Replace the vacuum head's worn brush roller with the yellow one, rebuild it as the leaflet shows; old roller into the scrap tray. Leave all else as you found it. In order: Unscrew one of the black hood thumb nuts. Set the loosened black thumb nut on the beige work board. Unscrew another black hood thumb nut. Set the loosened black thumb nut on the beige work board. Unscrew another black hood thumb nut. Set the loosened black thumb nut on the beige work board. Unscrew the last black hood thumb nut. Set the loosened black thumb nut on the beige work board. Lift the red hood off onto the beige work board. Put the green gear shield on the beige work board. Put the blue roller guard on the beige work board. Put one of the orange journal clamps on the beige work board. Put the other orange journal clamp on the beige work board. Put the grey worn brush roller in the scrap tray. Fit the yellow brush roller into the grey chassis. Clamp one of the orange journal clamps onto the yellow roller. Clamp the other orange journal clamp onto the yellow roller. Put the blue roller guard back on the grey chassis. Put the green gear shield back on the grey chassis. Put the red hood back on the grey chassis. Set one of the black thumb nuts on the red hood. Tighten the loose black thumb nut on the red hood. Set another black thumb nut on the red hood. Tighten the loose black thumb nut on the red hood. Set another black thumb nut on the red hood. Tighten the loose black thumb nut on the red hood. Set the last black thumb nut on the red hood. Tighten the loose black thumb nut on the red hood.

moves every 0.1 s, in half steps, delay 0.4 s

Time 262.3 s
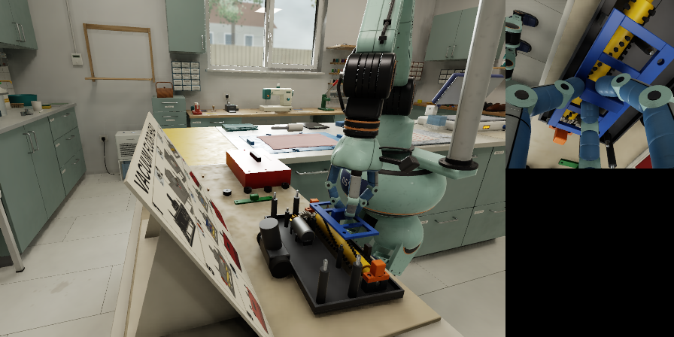C519 R547559369499600498402499478013t500486645i513507646m488507646e578437425

R500512500
R500512500
R500512500
R498510501
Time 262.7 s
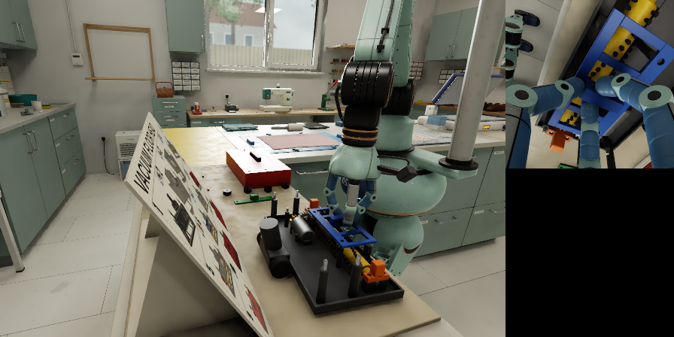C519 R547563369500600500402500479013t500486645i513507646m488507646e576439422

R497508499
R497508499
Ri485496493m513497494
hold
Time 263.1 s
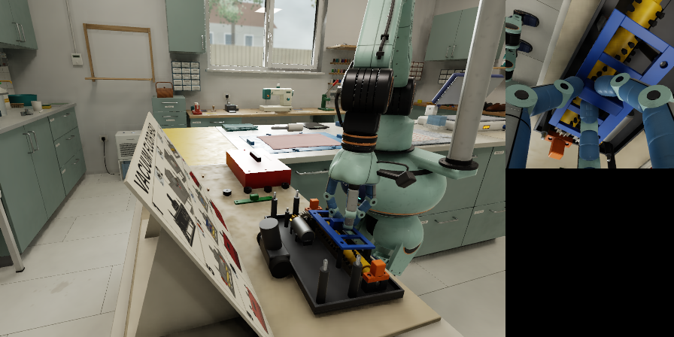C519 R547565369500600499402500479013t500485646i513506646m489506646e576440422

hold
R497500499
R497488499
R499466498
R499448498
R500464500
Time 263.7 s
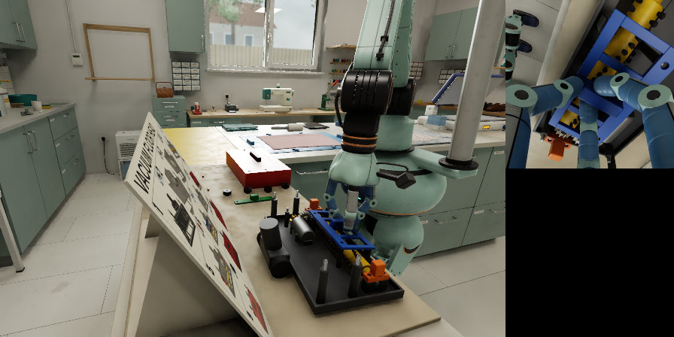C519 R547565369500600499402500479012t500485646i513506645m489505646e576440422

hold
R500504500
R500506500
hold
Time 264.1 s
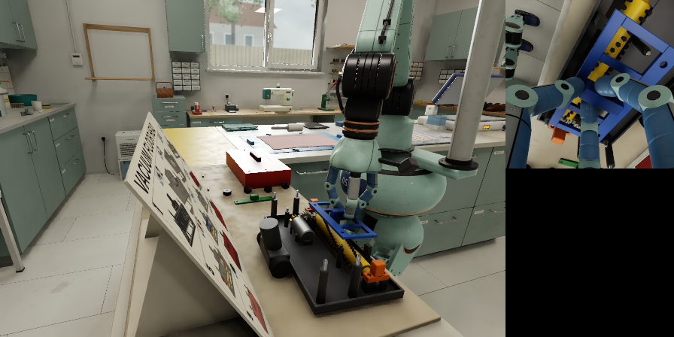C519 R547557369500600499402500479012t500486645i513507646m488506646e578436425

hold
hold
R500510500502500490500
R500522500504500483500
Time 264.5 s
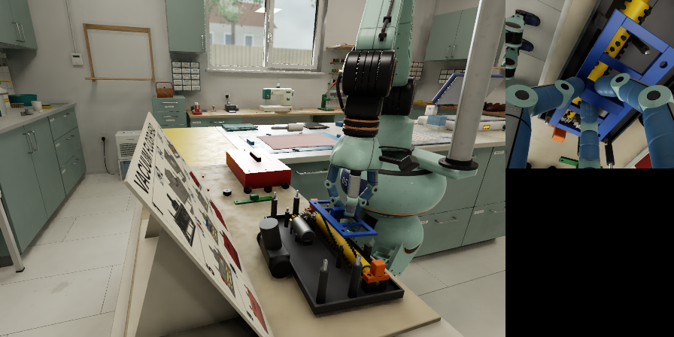C519 R547558369500600499402500479012t500486645i513507646m488506646e578437425

R498524501503500486500
R498518501
R500514500i484496492m514496493
R500514500
R500514500
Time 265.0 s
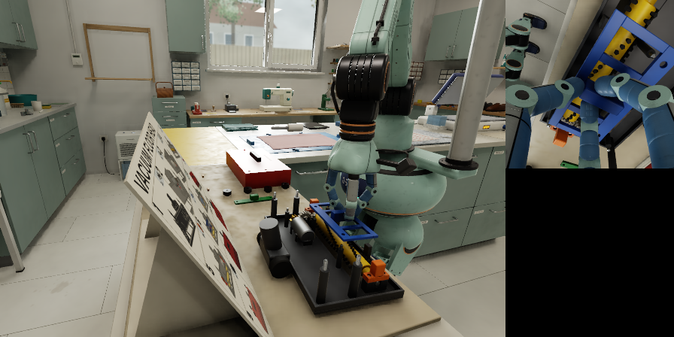C519 R547561369508600501403508479012t500486645i513507646m488506646e574440422

R500512500t500506497i485496493
R500510500
R500508500
hold
